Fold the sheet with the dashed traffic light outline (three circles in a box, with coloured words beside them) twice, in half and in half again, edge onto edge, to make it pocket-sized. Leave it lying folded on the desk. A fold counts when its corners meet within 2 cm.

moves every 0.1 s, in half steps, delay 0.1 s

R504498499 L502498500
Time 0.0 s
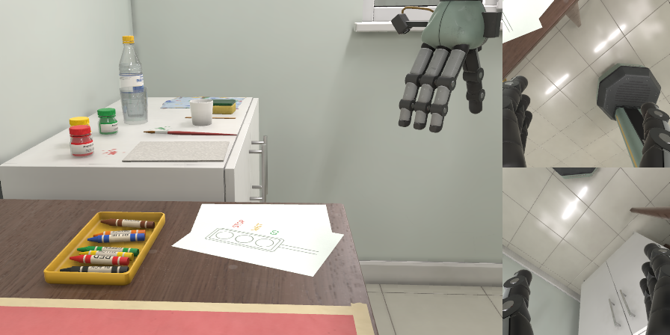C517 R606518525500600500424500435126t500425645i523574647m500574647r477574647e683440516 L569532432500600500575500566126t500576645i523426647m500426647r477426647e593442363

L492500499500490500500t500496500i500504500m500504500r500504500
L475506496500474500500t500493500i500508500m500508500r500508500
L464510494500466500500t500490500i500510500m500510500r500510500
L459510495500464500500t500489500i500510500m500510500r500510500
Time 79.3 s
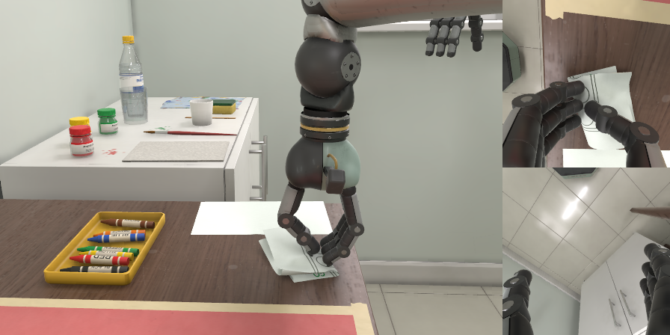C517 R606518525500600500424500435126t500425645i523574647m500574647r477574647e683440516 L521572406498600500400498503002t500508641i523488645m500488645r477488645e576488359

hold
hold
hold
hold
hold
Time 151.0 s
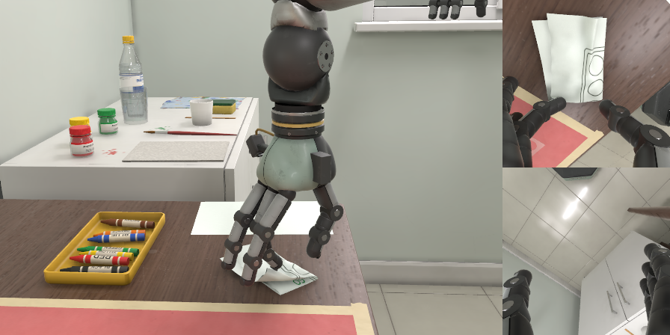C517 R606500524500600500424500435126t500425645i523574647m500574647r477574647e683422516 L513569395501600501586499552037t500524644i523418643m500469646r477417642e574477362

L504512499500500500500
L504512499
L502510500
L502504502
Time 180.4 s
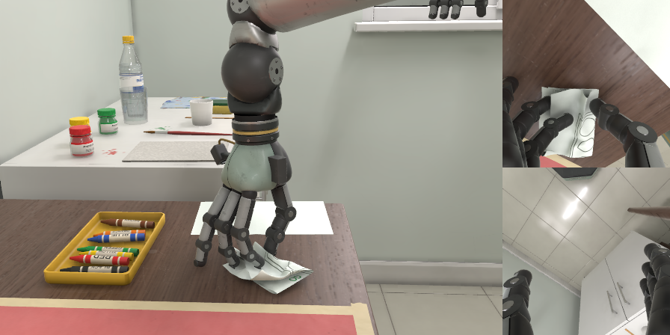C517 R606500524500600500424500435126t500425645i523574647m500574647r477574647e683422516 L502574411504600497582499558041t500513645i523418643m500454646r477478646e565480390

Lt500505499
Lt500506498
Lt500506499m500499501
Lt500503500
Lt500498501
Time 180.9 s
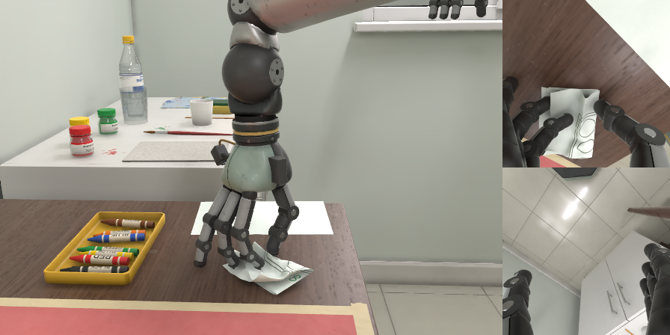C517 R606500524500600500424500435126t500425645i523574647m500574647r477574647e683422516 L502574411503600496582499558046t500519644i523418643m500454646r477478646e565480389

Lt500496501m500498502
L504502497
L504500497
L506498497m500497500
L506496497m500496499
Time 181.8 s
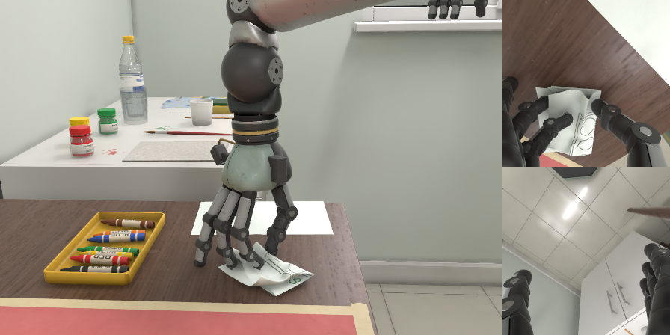C517 R606500524500600500424500435126t500425645i523574647m500574647r477574647e684422516 L502574411504600497582499558045t500515645i523418643m500452646r477477647e565480389

Lm500502500
hold
Lm500490500
Lm500490500
Lm500491500
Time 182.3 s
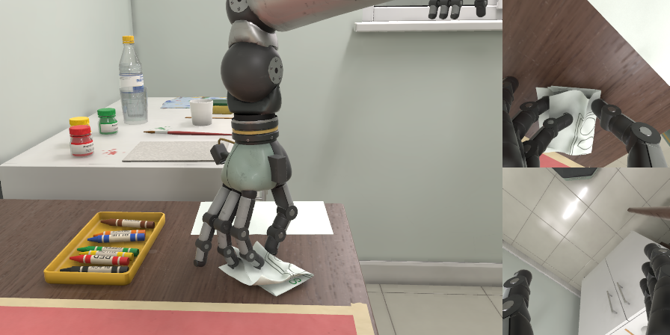C517 R606500524500600500424500435126t500425645i523574647m500574647r477574647e684422516 L502574411504600497582499558048t500515645i523418643m500449647r477477647e565480389

Lm500494500
hold
hold
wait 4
L504492499
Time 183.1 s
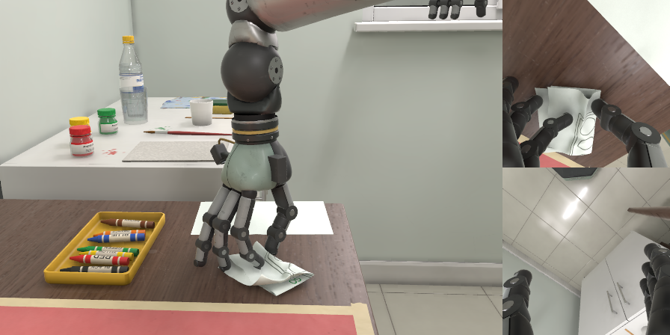C517 R606500524500600500424500435126t500425645i523574647m500574647r477574647e684422516 L502574411504600497582499558056t500515645i523418643m500441647r477477647e565480389

L504488499
L504486499
L504486499
L504482501
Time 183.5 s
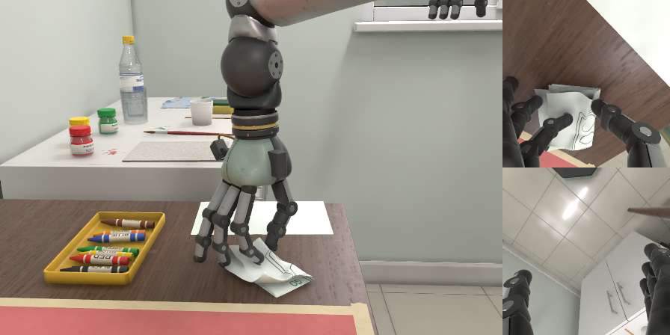C517 R606500524500600500424500435126t500425645i523574647m500574647r477574647e684422516 L502572410504600497582499558056t500515645i523418643m500441647r477477647e565479389

L504480501
L504486499
hold
hold
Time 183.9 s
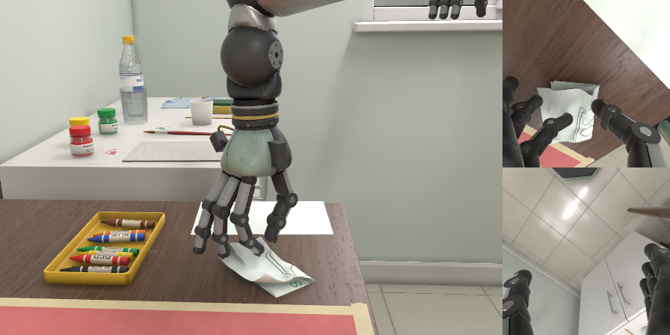C517 R606500524500600500424500435126t500425645i523574647m500574647r477574647e684422516 L502569410504600497582499558056t500515645i523418643m500441647r477477647e565478388

L504488499
L504480499
hold
hold
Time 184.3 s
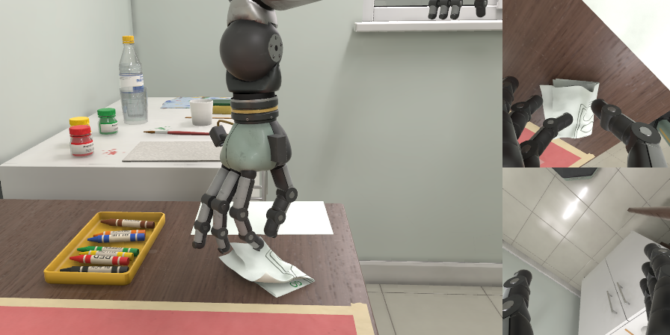C517 R606500524500600500424500435126t500425645i523574647m500574647r477574647e684422516 L502567411504600497582498558056t500515645i523418643m500441647r477477647e565477388

hold
L504488491
L507478482
L510478476500500502500
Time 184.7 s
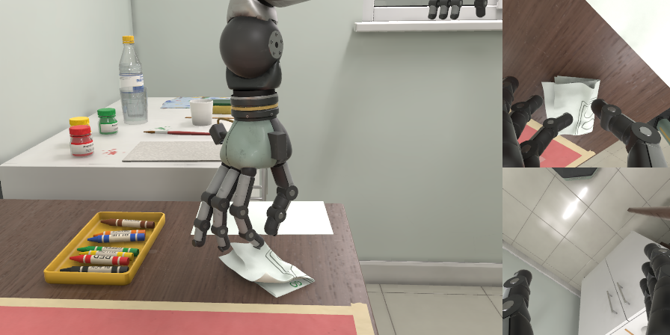C517 R606500525500600500424500435126t500425645i523574647m500574647r477574647e684422516 L502565409504600497582499558056t500515645i523418643m500441647r477477647e566476386

L515482471501500504500e506486456
L518488466503500506500e514488445
L519492468505500507500
L515494481
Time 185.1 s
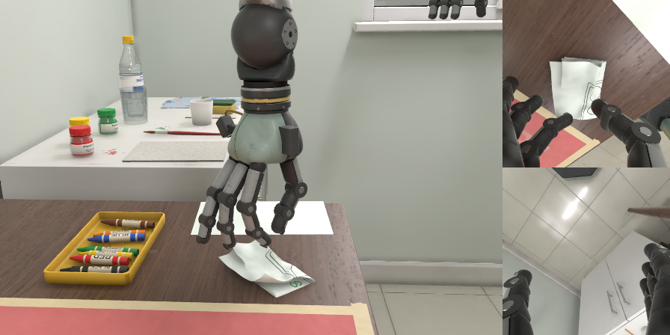C517 R606500524500600500424500435126t500425645i523574647m500574647r477574647e684422516 L505563403501600498582500558056t500515645i523418643m500441647r477477647e568474377

hold
hold
hold
L504498499500500502500i500506503m500498500r500490500
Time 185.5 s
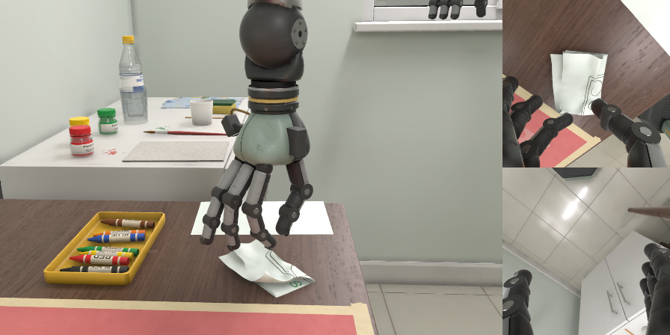C517 R606500525500600500424500435126t500425645i523574647m500574647r477574647e684422516 L506563402500600499582501558056t500515645i523418643m500441647r477477647e570474371

Li500508503r500485502
Li500516506r500485502
L502496500i500515505r500485501
Li500514504r500484500
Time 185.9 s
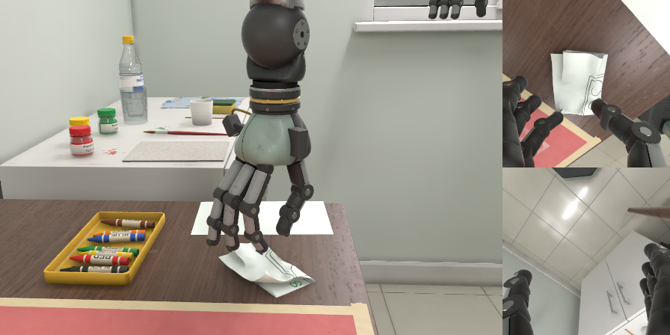C517 R606500524500600500424500435126t500425645i523574647m500574647r477574647e684422516 L506563401499600499582501558058t500515645i523432648m500439647r477461649e570474370

Li500510502r500484499
Li500508501r500484499
Li500506500r500484497
Li500506500r500484497
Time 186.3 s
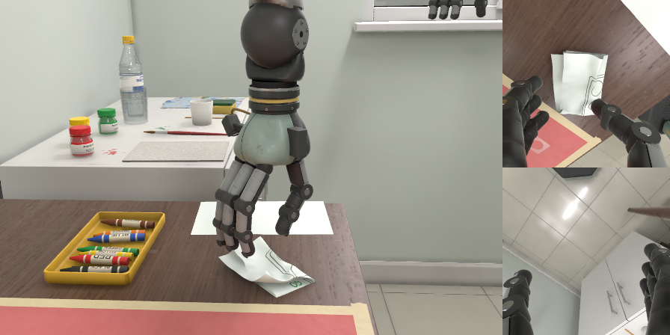C517 R606500524500600500424500435126t500425645i523574647m500574647r477574647e684422516 L506563401499600499582501558058t500515645i523443650m500439647r477442648e570474370

Li500506500r500486497
Li500506500r500490498
Li500505499r500492498
L504498501i500505499r500493498
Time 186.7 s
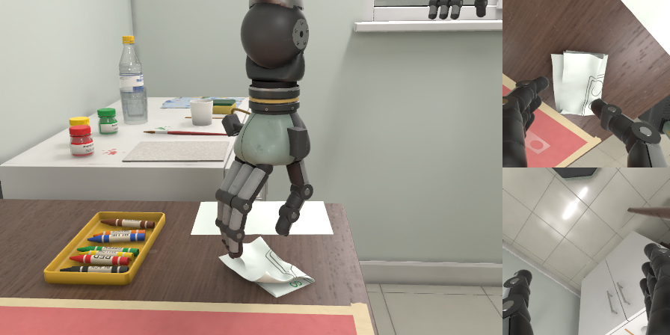C517 R606500524500600500424500435126t500425645i523574647m500574647r477574647e684422516 L506563401499600499582501558057t500515645i523450650m500439647r477428645e570474370

L502498510504500501500i500505499r500494499
L499498518509500504500i500505499r500495499
L500500522511500506500i500505499r500495499
L500502522511500506500i500505499r500494498
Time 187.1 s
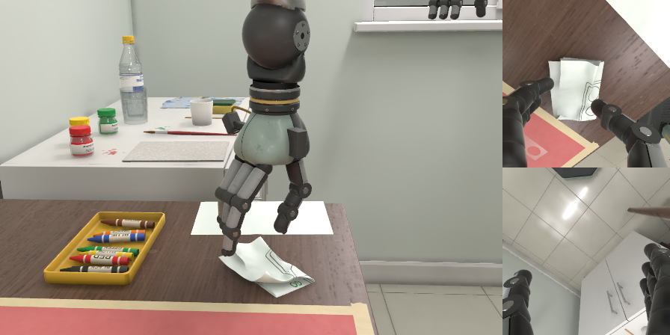C517 R606500524500600500424500435126t500425645i523574647m500574647r477574647e684422516 L505563405496600504582500558058t500515645i523456648m500439647r477420643e571475369

L502506520511500504500i500505499r500494498
L502512514509500503500i500503499r500494498
L501516508505500503500i500502499r500494497
L500514502
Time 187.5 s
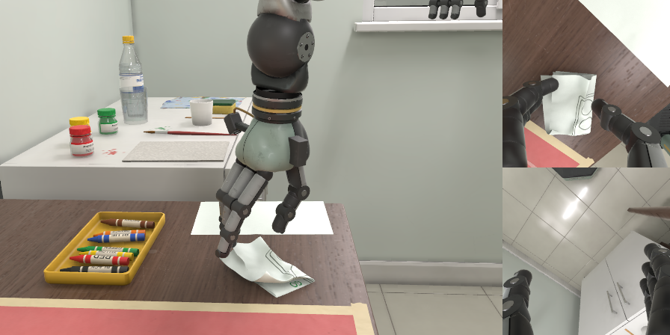C517 R606500524500600500424500435126t500425645i523574647m500574647r477574647e684422516 L505566408494599510582499558058t500515645i523460647m500439647r477412640e571476367

L502508500
hold
hold
hold
L504502501498500500500
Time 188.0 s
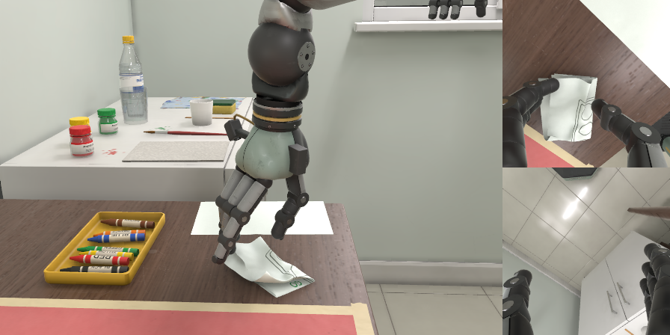C517 R606500524500600500424500435126t500425645i523574647m500574647r477574647e684422516 L505567408494599510582499558058t500515645i523461647m500439647r477410639e571476367

L504506501496500499500
L504508501496500499500
L504510499
L504510499
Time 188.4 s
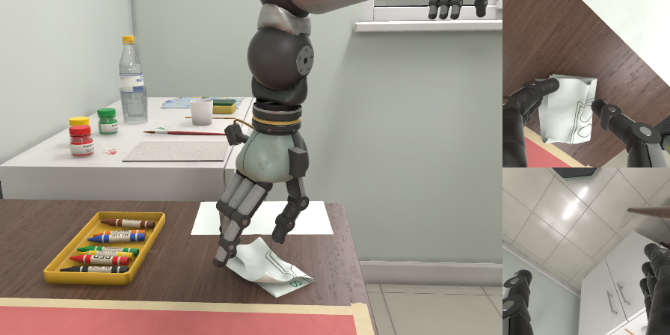C517 R606500525500600500424500435126t500425645i523574647m500574647r477574647e684422516 L505570409494600508582500558058t500515645i523461647m500439647r477410639e571477369

L504506499
L502506500
L502506500
L502506498
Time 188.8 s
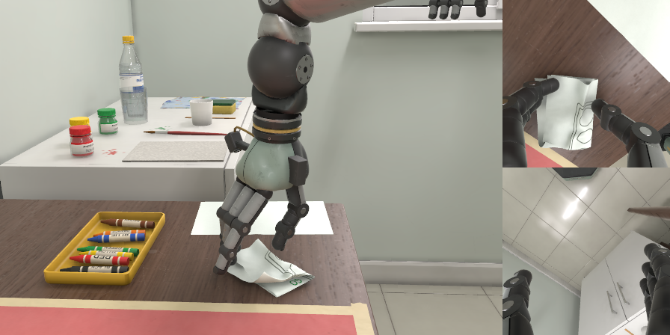C517 R606500524500600500424500435126t500425645i523574647m500574647r477574647e684422516 L505572408494600508582500558058t500515645i523461647m500439647r477410639e570477369

L502504498
L502502500
hold
hold
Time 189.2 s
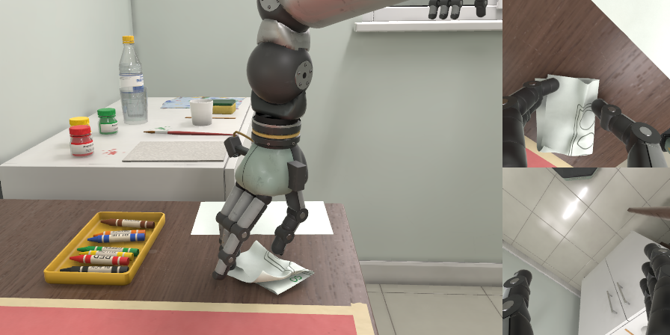C517 R606500524500600500424500435126t500425645i523574647m500574647r477574647e684422516 L505573408494600508582500558058t500515645i523461647m500439647r477410639e570478370

hold
Lt500496500m500502500
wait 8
L502498500
L502502500
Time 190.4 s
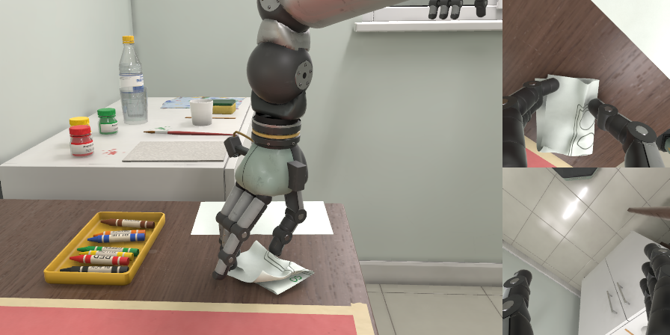C517 R606500524500600500424500435126t500425645i523574647m500574647r477574647e684422516 L505573408494600508582500558052t500511645i523461647m500441647r477410639e570478370

L504506499
L504508501
L502506502
L502506500
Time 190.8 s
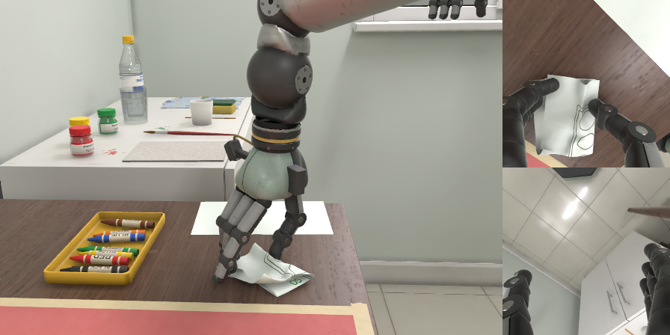C517 R606500524500600500424500435126t500425645i523574647m500574647r477574647e684422516 L505574408494600508582500558052t500510645i523461647m500441647r477410639e570478370

L502504500t500502501
Lt500503501
Lt500504502
Lt500505502
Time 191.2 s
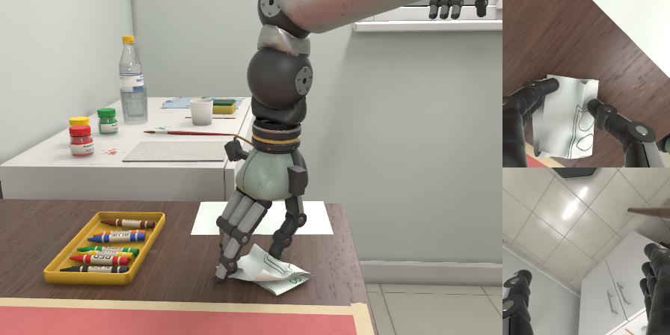C517 R606500524500600500424500435126t500425645i523574647m500574647r477574647e683422516 L505574408494600508582500558052t500510644i523461647m500441647r477410639e570478370

Lt500506503
hold
Lt500507503
hold
L504504499
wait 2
Lt500506502
L504504499500500498500t500506501
hold
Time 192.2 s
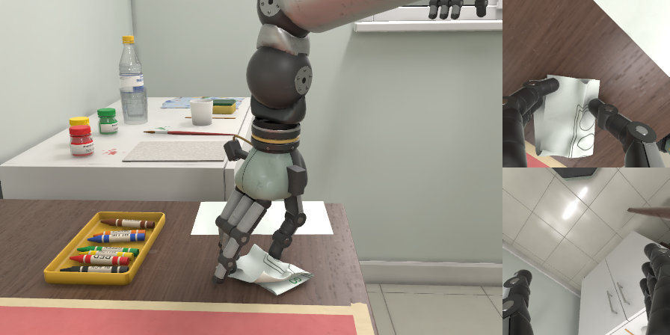C517 R606500524500600500424500435126t500425645i523574647m500574647r477574647e683422516 L504574408495600508582500558053t500512645i523461647m500441647r477410639e570478371

Lt500505501
Lt500504501
L504502499t500503502
Lt500502502
hold
Lt500501503
hold
Lt500501502
